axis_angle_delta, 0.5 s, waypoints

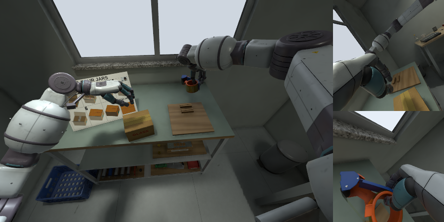R 831 -420 1016, -10 -6 -99, 24 -97 3, 12, tips 20 41 153, 33 73 153, 10 72 152. L 647 53 1097, 5 -50 -86, -8 86 -50, 10, tips 21 -43 153, 30 -73 155, 6 -73 154. Base. Head -14 46. Camera 162 -20 1499, 67 -17 -72, -25 -97 0

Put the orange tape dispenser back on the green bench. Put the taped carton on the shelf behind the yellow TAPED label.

right position: 0.7 -3.3 -0.6; rotation: 0.03 -0.17 -0.98 27.1; gripper: 0.0; thumb: 0.3 3.0 -1.2; index: -0.2 -1.3 -0.5; middle: -0.2 -1.4 -0.6
left position: 0.0 0.0 0.0; rotation: -0.83 -0.56 -0.03 0.1; gripper: 0.9; thumb: 0.0 0.0 0.0; index: -0.1 0.0 0.0; middle: 0.0 0.0 0.0
base: 0.0 0.0 0.0
head: 0.0 -0.1
